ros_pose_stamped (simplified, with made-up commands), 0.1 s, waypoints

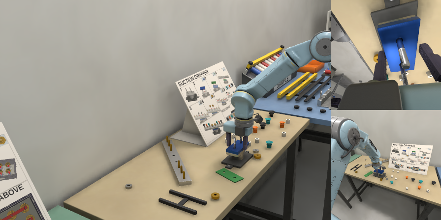R 595 48 65, 0 0 -100, 100 0 0, 56. Base. Camera 28 1300 715, 56 -76 -34, -81 -58 -5
pose: {position: {x: 0.5951, y: 0.0484, z: 0.0648}, orientation: {x: -0.708, y: -0.706, z: 0.002, w: 0.000}}
gripper: {position: 0.0563}
base: {forward: 0.0000, left: 0.0000, turn_left: 0.000}

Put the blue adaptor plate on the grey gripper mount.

pose: {position: {x: 0.5951, y: 0.0484, z: 0.0708}, orientation: {x: -0.708, y: -0.707, z: 0.001, w: -0.001}}
